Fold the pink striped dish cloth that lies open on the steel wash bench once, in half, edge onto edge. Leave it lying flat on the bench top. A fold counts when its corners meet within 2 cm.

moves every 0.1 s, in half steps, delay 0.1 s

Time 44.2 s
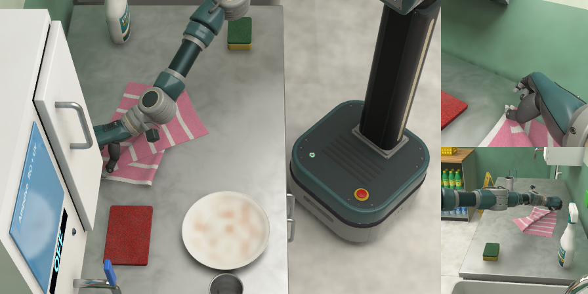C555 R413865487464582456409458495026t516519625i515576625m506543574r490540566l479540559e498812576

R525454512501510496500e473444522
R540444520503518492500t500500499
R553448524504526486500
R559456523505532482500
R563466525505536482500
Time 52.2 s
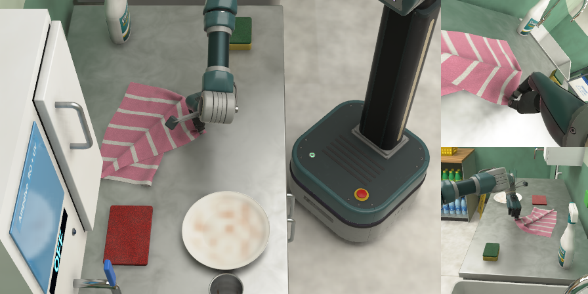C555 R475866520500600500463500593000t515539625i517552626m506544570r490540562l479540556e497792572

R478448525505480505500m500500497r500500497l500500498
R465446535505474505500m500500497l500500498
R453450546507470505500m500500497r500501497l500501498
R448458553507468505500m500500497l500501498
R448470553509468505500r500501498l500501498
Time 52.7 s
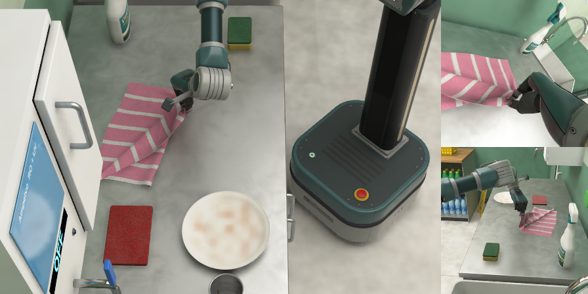C555 R466854528496600504445494584000t515539625i517552626m506544565r490540558l479540553e493782581

R448478549507470505500m500501498r500501498
R451488545507474505500l500501499
R455494542505476505500r499501499
R469500532506482503500r499502499
R486500516
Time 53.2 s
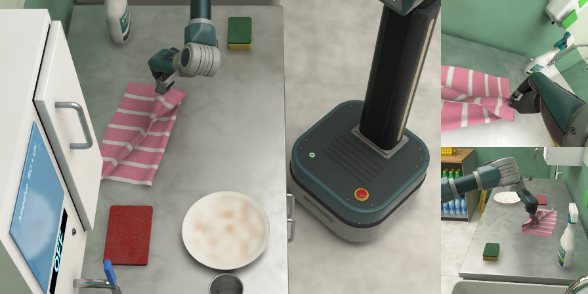C555 R453850540491599509427488568000t515540625i517552626m506545563r490542556l478542551e487776594

R499500504
hold
hold
hold
hold
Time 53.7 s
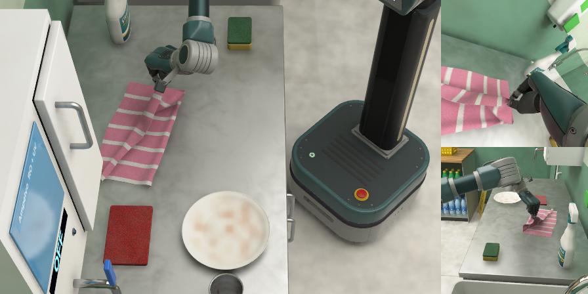C555 R452851541491599509426487566000t515540625i517552626m506545563r490543556l478542551e487775596

R502498500
hold
hold
hold
R488502512499490504500
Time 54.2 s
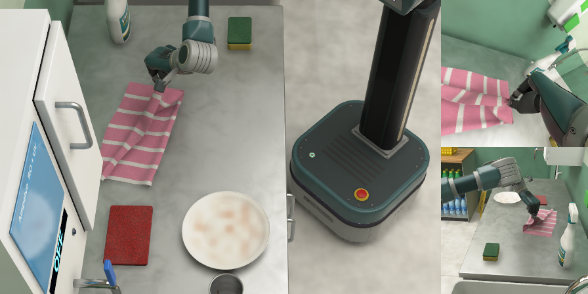C555 R452851541491599509426487566000t515540625i517552626m506545563r490543556l478542551e487775596

R474506527501478506500
R466512538503470507500
R468514538505466507500
R469518536505466509500e483516558
R469522534503466508500e481534564
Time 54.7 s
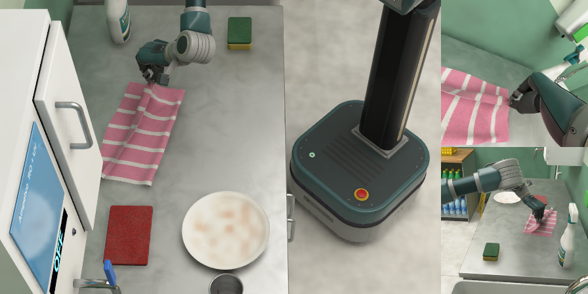C555 R445853548484598509415482549000t515540625i517552626m506545563r490543556l478542551e484774605

R469532532503466508500e483540560
R474536528503468508500e490528553
R483540522503474507500
R492540515503480505500
R497534508501488504500
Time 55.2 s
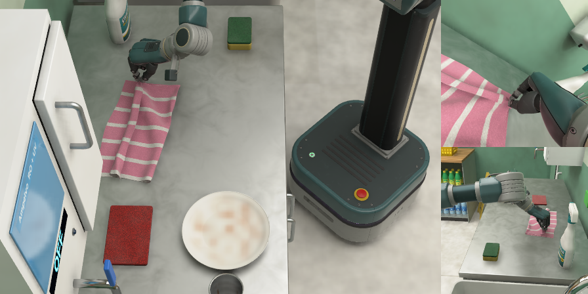C555 R437862555476597507406475525000t515540625i517552626m506545563r490543556l478542551e481781618

R499526504
R502514500
hold
hold
R502498500
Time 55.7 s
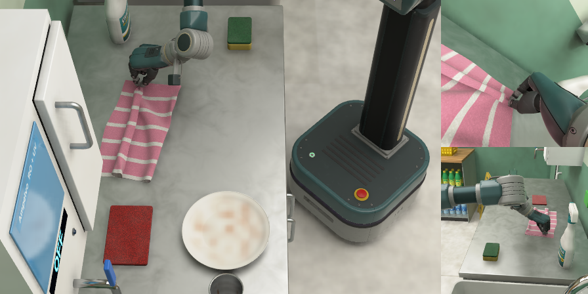C555 R437867555475597506406474521000t515540625i517552626m506545563r490543556l478542551e481784618

hold
hold
hold
hold
R502490500t501510496i502492497r500500501
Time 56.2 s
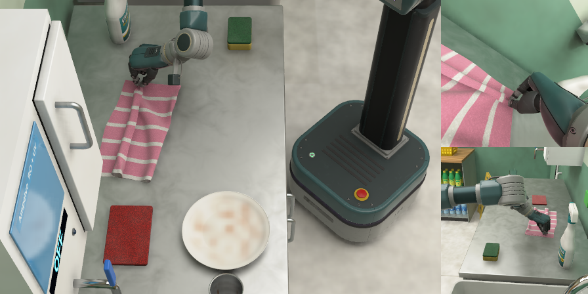C555 R437867556475597506406474521000t515540625i517552626m506545563r490543556l478542551e481784619

R502484498t500497499i500504500m500499505r500499504l501499503
Rt500483500i498521501m500501507r500498509l501498507
R504498499t500478500i498523500m500499510r500499506l500498505
R502502500t500481500m500498505
R498502502m500499504r500500502l500500502
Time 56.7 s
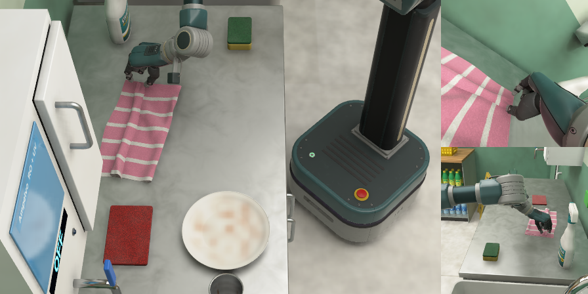C555 R437865555475597506406474521020t515523625i515572626m506544572r490541563l478540557e481783619

R485500506
R473500508
R464498509r500499501l501500501e498516514
R462496509r500499501e498520516
R464496509e498520514
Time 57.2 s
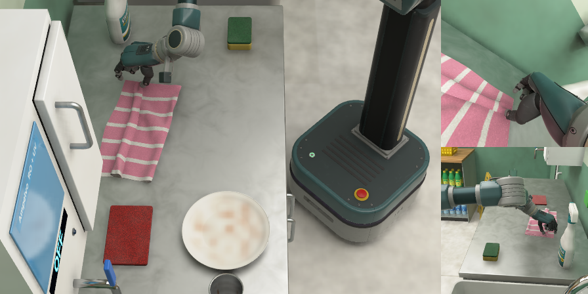C555 R431865557475597506406474521028t515517625i515576626m506543574r490541565l479540559e481784620

R469498508e499512506
R477498505t500501500e500504500
R485502504
R493502503
R500506502
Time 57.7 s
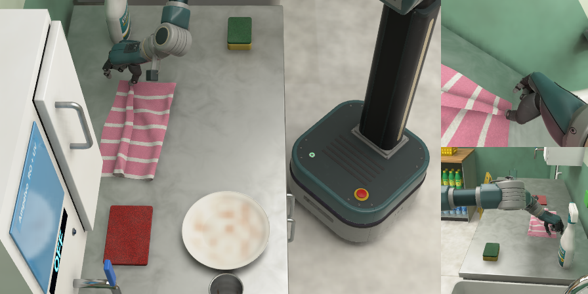C555 R424865558475597506406474521027t515517625i515576626m506543574r490540566l479539559e480787622

hold
hold
hold
R503488496
R505474491
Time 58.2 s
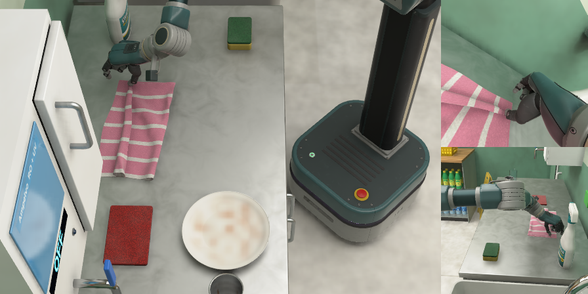C555 R424866558475597506406474521027t515518625i515576626m506543574r490540566l479539559e480787621

R510460475499500504500
R516454458501498506500
R521458436503498510500
R524470421503498510500
R525484413502498512500
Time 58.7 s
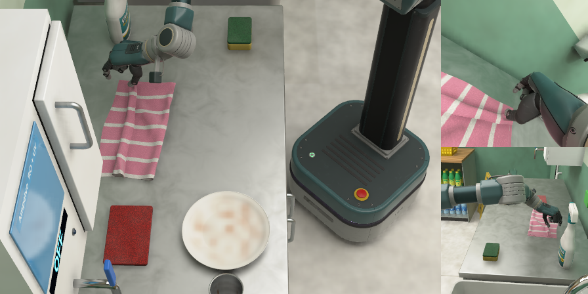C555 R426857549470595507407469520027t515518625i515576626m506543574r490540566l479539559e481784617

R525494413502498512500
R524508421502498512500
R523520428503498510500
R518532446503498508500
R513534464
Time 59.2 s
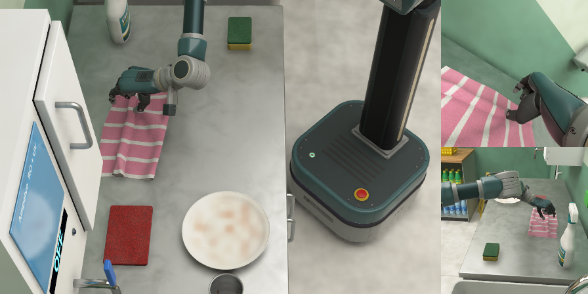C555 R431858529462592508410461518027t515518625i515576626m506543574r490540566l479539559e485787597

R509532481
R505528493
hold
R502506500
hold
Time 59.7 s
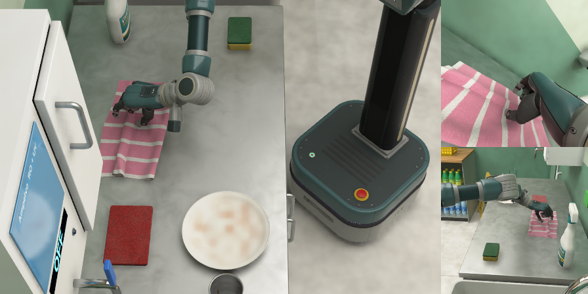C555 R432865525460591508410459518027t515518625i515576626m506543574r490540566l479539559e487793590

hold
R502498500
R500496502
R495496503
R492494503
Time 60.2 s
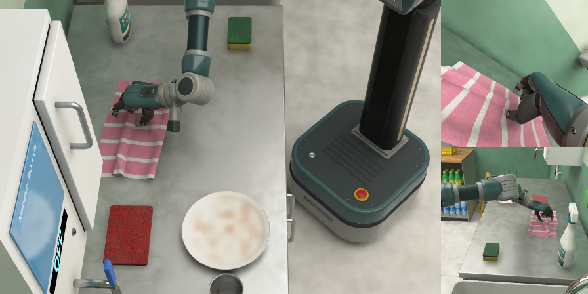C555 R431865525460591508410459517027t515518625i515576626m506543574r490540566l479539559e487793590

R489494504
R487494506
R481496505
R479498505
R479500505
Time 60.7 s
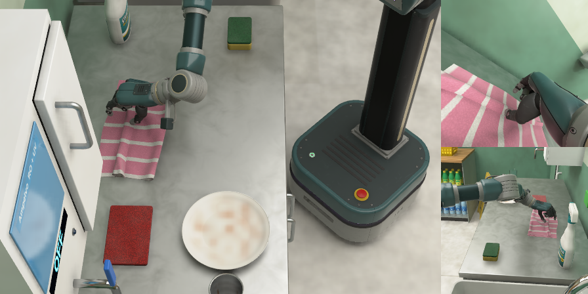C555 R427864526460591508410459518027t515518625i515576626m506543574r490540566l479539559e487793591

R479498505
R487496504
hold
hold
hold
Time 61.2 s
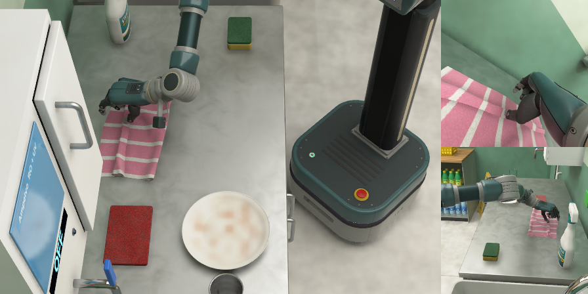C555 R423864527460591508410460517027t515518625i515576626m506543574r490540566l479539559e487793591

hold
R505484497t500506500i500493500
R507468491498500500500t500512500i500487500
R514458474493498493500t500512500i500486500
R520460458486494482500t500511499i500492499
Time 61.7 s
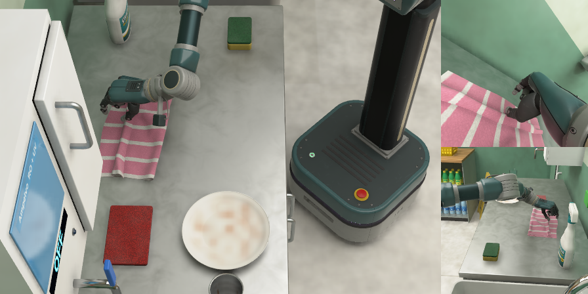C555 R424860526461592507410460518015t515525625i515568626m506543574r490540566l479539559e487792591

R525470439479492475500t500505499i501495499
R526486431476492472500t500503500i500497500
R528510429476492470500t500503499i501493498
R527524437478492473500t500499500i500499500
R523536451483494479500t500501500
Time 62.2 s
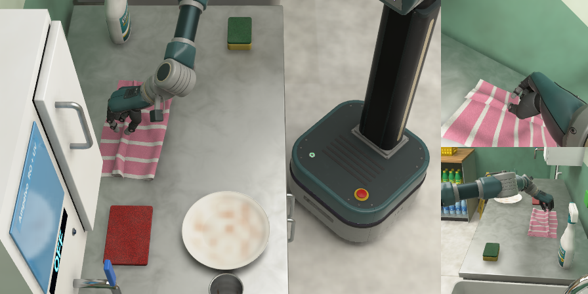C555 R430858510482598489403484517002t515534624i516557625m506544574r490540566l479539559e488790589

R517540466
R511538481
R507530491498500500500
R502516498
hold
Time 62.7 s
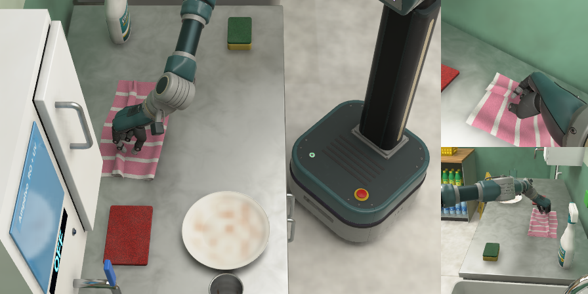C555 R433867503490598483402492516002t515534624i516559625m506544574r490540566l479539559e490797583

hold
hold
hold
hold
R504502501
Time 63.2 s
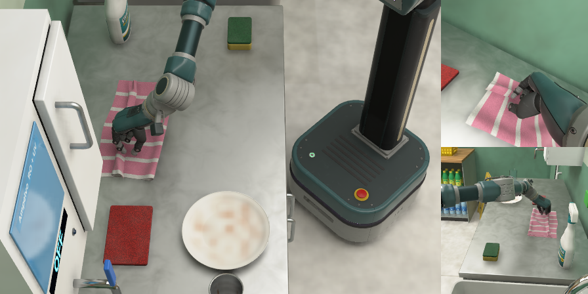C555 R433867503489598482402492516002t515534624i516559625m506544574r490540566l479539559e490797583

R504506501
R504508501
hold
R504502501
Rt500499500
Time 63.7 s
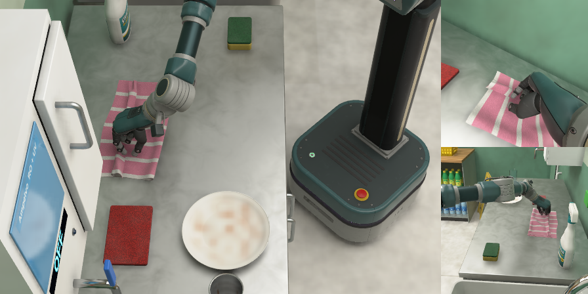C555 R433868503489598482402492516002t515534624i516559625m506544574r490540566l479539559e491798583

hold
hold
R500502502t499492501i499506500
R493502503t499485501i499512500
R488504502500500498500t499477500i499517500
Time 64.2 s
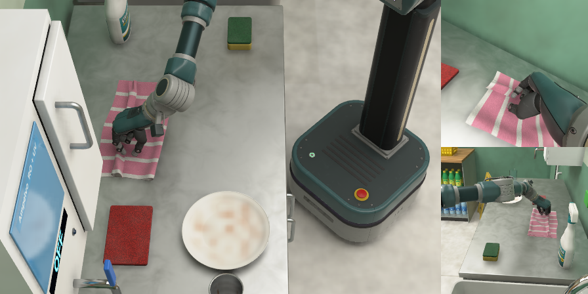C555 R433868503489598482402492516006t515532624i516562625m506544574r490540566l479539559e491798583

R486504502t499476499
R488506502t500479499i500508500
R492504503500500498500t499485499
R495504503
Rt499496500
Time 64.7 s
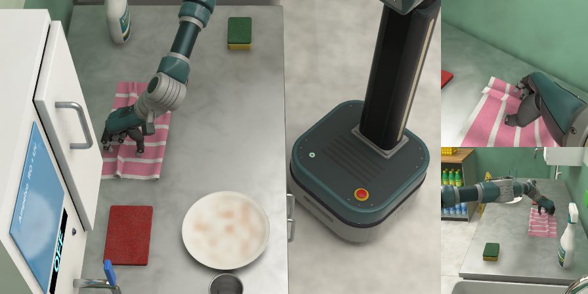C555 R429868503491598482401494516039t515507623i515578625m506544574r490540566l479539559e491799582

Rt499500500
Rt499503501
Rt499504501
Rt499505501
Rt499506500
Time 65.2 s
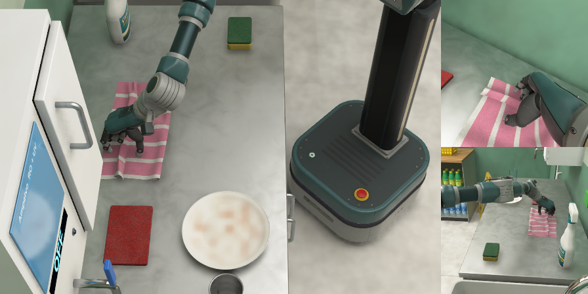C555 R429868503492598482401495516038t515507624i515578625m506544574r490540566l479539559e491799582

Rt499507500
Rt499508500
R502504502t499508500
Rt499507500
Rt500506500
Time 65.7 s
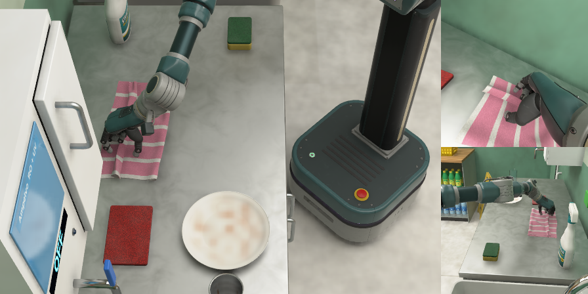C555 R429868503492598482401495516031t515514624i515578625m506544574r490540566l479539559e491799582

hold
hold
Rt499502500
hold
R504496503t500504500i500496500
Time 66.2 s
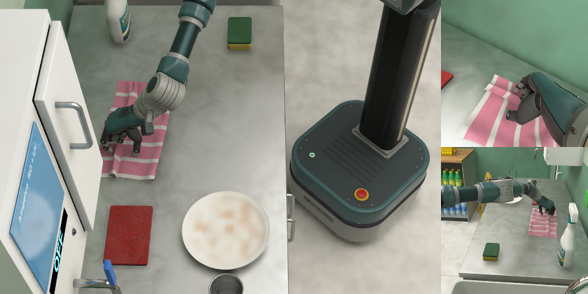C555 R429868503492598482401495516028t515518624i515578625m506544574r490540566l479539559e491799582

R504476503t500509500i500490500
R504460503t500511500i500488500
R508460503t500511500i500488500
R513480506t500510500i501489500
R518502505t500506498i501492498
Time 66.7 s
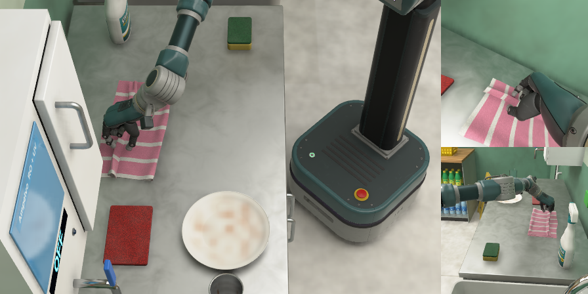C555 R429862504491598482401494516010t515530624i515565626m506544574r490540566l479539559e490796584

R516516502t500498500i500498500
R510522501t500501500i500499500
R506524501t501511497i502488496m500500499r500500499l500500499
R504518503t500499500i500499500m500500501r500500501l500500501
R504512503t500499500i499500500
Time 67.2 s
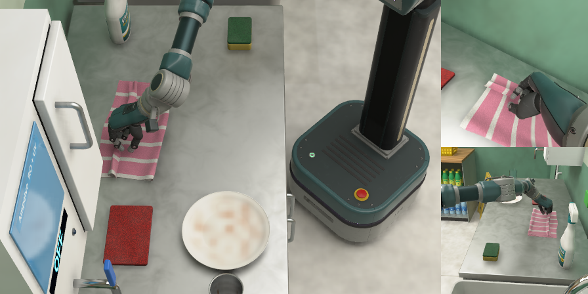C555 R431867504491598482401494516000t516538623i517553623m506544574r490540565l479540559e490797584

Rt501509497i501493497m500500499r500500499l500500499
R502500500t500500501i500503501m500500499r500501500l500499500
Rt500506498i501494498m500500498r500500499l500500499
Rt499495502i499507502m500500501r500500501l500500501
hold
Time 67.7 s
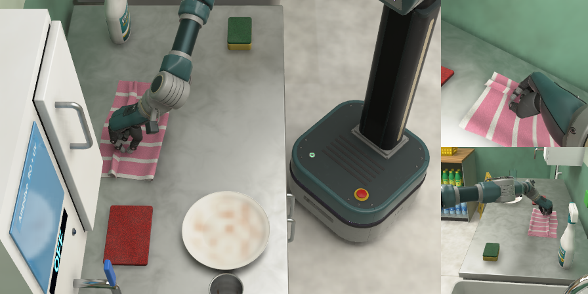C555 R431868504491598482401494516000t516539622i517553623m506544573r490540565l478539559e490798584

R504502501i499506502
R504508501
R504510501
R504510501
R502512500
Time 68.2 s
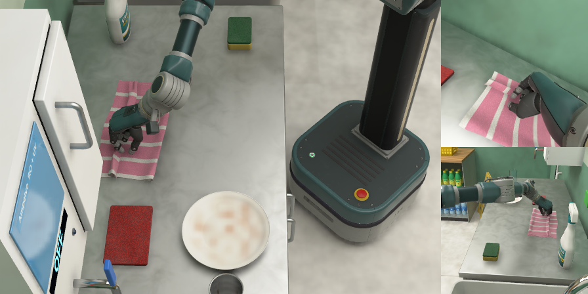C555 R431868504491598482401494516001t515536624i516559625m506544574r490540566l478539560e490798584

hold
hold
Rt500496501i499503500
R498510502501498496500t500489501i498509500
R490510503499498492500t500482501i498517500
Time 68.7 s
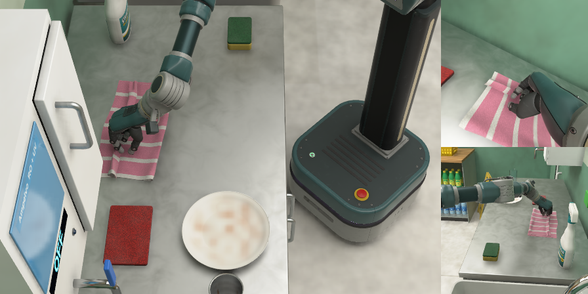C555 R431868504491598482401494516002t515535624i516559625m506544574r490540566l478539560e491799583

R483508504t500474500i499524499
R485508504t501474499i500523499
R490508503t500477498i500518498
R494506501t499483498i500503500
R498506502t499490499i500494501
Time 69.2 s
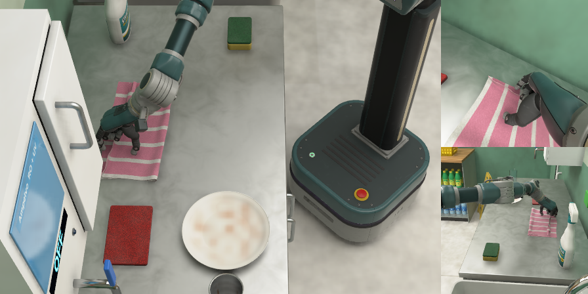C555 R426869505495598481401498515043t517508623i515588624m506544574r490540566l478539560e491800583

Rt500496501i500491502
Rt499495501i500497501
Rt500516501i502484498m500500498r500500498l501500498
Rt500535497i503470493m500500497r500500497
Rt502546492i505462488m500500497l501500497
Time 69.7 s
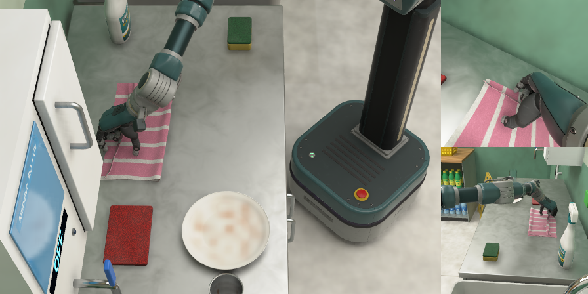C555 R426868505496598481401499515038t517506624i516573624m506544573r490540565l479539559e491800582

R502506502t501537490m500500497r500500497
Rt500516495i501490497m500500497r500500497l501500497
Rt499504500i498499502m500500497
Rt498499501i497503503m500500497r500500497l500500498
Rt499498501i498504503m500500497l500500498
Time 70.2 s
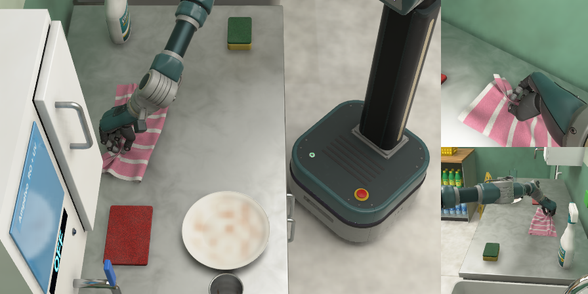C555 R426869505495598481401498515000t517535621i518551620m506544569r490540561l479539555e491800582

Rt499497502i499504503m500500497r500501497l500500498
Rt499496502m500500497l500501498
Ri499503502m500500499l500501499
Rm500500501r500501501l500501501
Rt498496501m500500503r500501502l500500502
